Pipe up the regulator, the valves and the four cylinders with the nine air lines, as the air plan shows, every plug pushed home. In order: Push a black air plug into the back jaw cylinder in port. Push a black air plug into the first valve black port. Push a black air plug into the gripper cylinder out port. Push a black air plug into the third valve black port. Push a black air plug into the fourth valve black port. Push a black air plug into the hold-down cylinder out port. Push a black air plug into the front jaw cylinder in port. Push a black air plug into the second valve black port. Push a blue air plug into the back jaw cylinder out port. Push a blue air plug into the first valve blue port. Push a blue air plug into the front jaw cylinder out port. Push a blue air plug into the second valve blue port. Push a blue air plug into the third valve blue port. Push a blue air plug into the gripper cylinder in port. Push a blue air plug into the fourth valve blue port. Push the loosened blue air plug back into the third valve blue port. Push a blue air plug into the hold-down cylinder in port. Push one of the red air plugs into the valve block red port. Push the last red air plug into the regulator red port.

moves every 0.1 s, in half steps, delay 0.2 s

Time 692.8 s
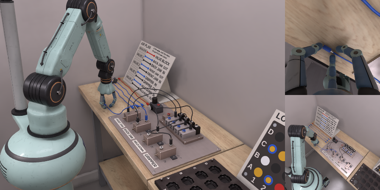C526 R448683604495600508550509414034t500462647i516509647m484509647e436545560

hold
Rt500503500
Ri501501500
hold
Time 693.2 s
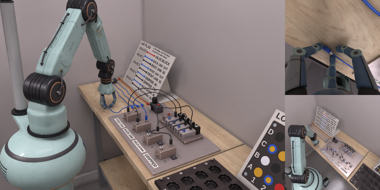C526 R448683604495600508550509414033t500463647i516509647m484509647e436545560

Rt500500499
Rt500498499
Rt500496499
R500502500t500496500i499500500
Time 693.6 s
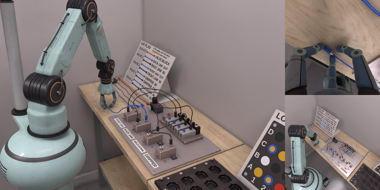C526 R448683604495600508550509414033t500464646i517510647m484509647e436545560

Rt500498501i499499500
Rt500501501
Ri499499501
Rt500502500m499501500
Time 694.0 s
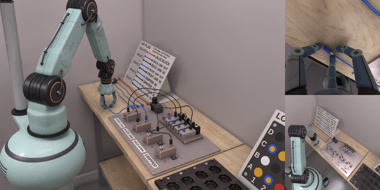C526 R448683604495600508550509414035t500461647i516509646m484509646e436545560

Rt500503500i500500501
Rt500503500i501501501
Rt500503500i503501500
Ri503502500m501500500
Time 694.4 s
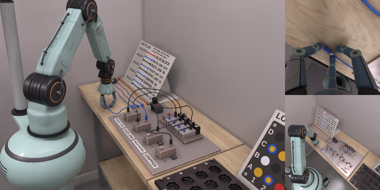C526 R448683604495600508550509414033t500463647i515509647m483510647e436545560

Rt500500499i504502499
Rt500498500i504502500m501499500
Rt500496499
Rt500496500i500500501
